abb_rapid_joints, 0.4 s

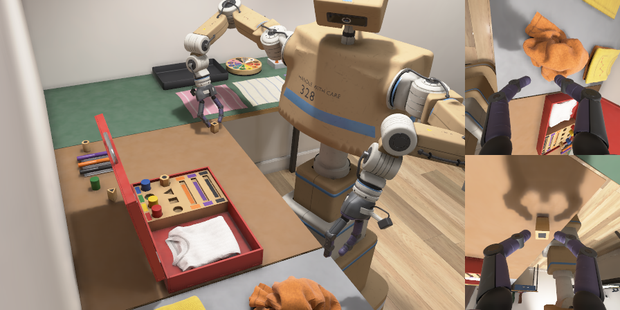R joints 60 105 -80 119 -63 19 -78, 173 -455 44, -2 38 -92, -100 -5 0, 39, tips 0 -28 145, 0 28 146. L joints 93 60 -79 115 -84 -14 -43, 452 350 147, 43 -3 -90, 89 -10 44, 40, tips 0 28 146, 0 -28 147. Torso joints 465. Base. Camera 1130 756 905, -55 -63 -55, -76 65 1
T_ROB_R: MoveAbsJ [60.3,105.5,-80.3,119.1,-63.4,19.1,-78.3], vmax, fine, tool0;
T_ROB_R: g_MoveTo 39.0;
T_ROB_R: Set_thumb [0.0,-28.0,145.5];
T_ROB_R: Set_index [0.0,27.6,146.3];
T_ROB_L: MoveAbsJ [93.3,59.6,-79.5,114.9,-83.7,-14.2,-42.5], vmax, fine, tool0;
T_ROB_L: g_MoveTo 39.7;
T_ROB_L: Set_thumb [0.0,28.4,146.0];
T_ROB_L: Set_index [0.0,-27.8,146.6];
Set_torso [465.3];
Set_base [0.0,0.0,0.0];

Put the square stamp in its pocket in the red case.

T_ROB_R: MoveAbsJ [59.6,104.9,-82.0,118.8,-61.2,17.8,-78.5], vmax, fine, tool0;
T_ROB_R: g_MoveTo 39.1;
T_ROB_R: Set_thumb [0.0,-28.1,145.4];
T_ROB_R: Set_index [0.0,27.7,146.3];
T_ROB_L: g_MoveTo 39.8;
T_ROB_L: Set_thumb [0.0,28.6,146.0];
T_ROB_L: Set_index [0.0,-28.4,146.5];
